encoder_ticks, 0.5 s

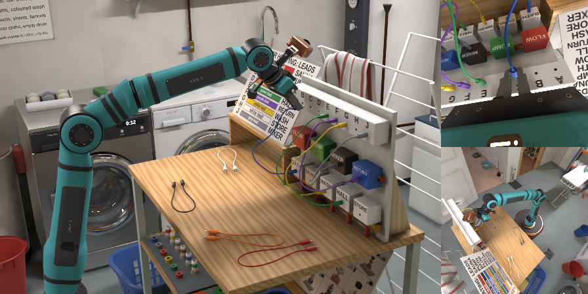R joints 20 7 70 7 66 -12, 800 -248 348, 60 -10 -79, 16 99 0, 13. Camera -379 -1627 932, 50 78 -37, 83 -56 -4
2281,2128,2847,2133,2796,1912,13

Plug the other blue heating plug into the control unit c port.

2277,2138,2841,2128,2786,1919,0
